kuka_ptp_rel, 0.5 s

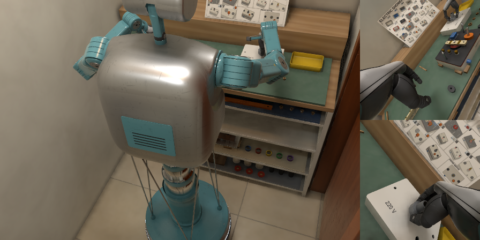R joints 55 21 -39 56 37 -56 8, 659 -241 885, 0 0 -100, 98 18 0, 29, tips 15 23 124, 20 68 126, 4 66 125. L joints 31 42 -24 114 43 -79 16, 490 247 968, 0 0 -100, -94 34 0, 25, tips 15 -19 124, 15 -74 125, 6 -44 74. Torso joints 360. Base. Camera -765 -413 1984, 60 29 -74, 32 -94 -10

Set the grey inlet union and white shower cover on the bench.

R: PTP_REL {A1 -0.37, A2 -0.30, A3 -0.03, A4 -0.83, A5 -0.12, A6 0.95, A7 -0.29}
R: GRIP(14.0)
L: GRIP(24.5)
